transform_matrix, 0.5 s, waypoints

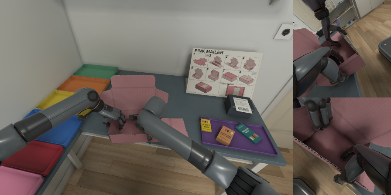R 521 59 812, -37 -7 -93, 91 17 -37, 60, tips 17 8 124, 27 84 125, 6 85 125, -16 85 121. L 541 238 821, 0 0 -100, -18 98 0, 34, tips 17 -22 123, 26 -72 124, 6 -73 124, -15 -72 121. Base. Head 9 41. Camera 132 12 1403, 74 11 -66, 15 -99 0
right matrix: -0.186 0.912 -0.365 0.521 0.982 0.174 -0.066 0.059 0.003 -0.371 -0.929 0.812; gripper: 0.060; thumb: 0.017 0.008 0.124; index: 0.027 0.084 0.125; middle: 0.006 0.085 0.125; ring: -0.016 0.085 0.121
left matrix: -0.983 -0.181 0.000 0.541 -0.181 0.983 0.001 0.238 0.000 0.001 -1.000 0.821; gripper: 0.034; thumb: 0.017 -0.022 0.123; index: 0.026 -0.072 0.124; middle: 0.006 -0.073 0.124; ring: -0.015 -0.072 0.121
base: 0.000 0.000 0.000
head: 0.150 0.720

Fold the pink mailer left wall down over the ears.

right matrix: -0.185 0.907 -0.378 0.520 0.983 0.171 -0.070 0.058 0.001 -0.384 -0.923 0.807; gripper: 0.064; thumb: 0.017 0.010 0.124; index: 0.028 0.093 0.124; middle: 0.006 0.086 0.125; ring: -0.016 0.086 0.121
left matrix: -0.985 -0.171 -0.001 0.540 -0.171 0.985 0.004 0.247 0.000 0.004 -1.000 0.818; gripper: 0.000; thumb: 0.020 -0.054 0.114; index: 0.024 -0.052 0.119; middle: 0.006 -0.060 0.122; ring: -0.014 -0.063 0.121
base: 0.000 0.000 0.001
head: 0.151 0.720
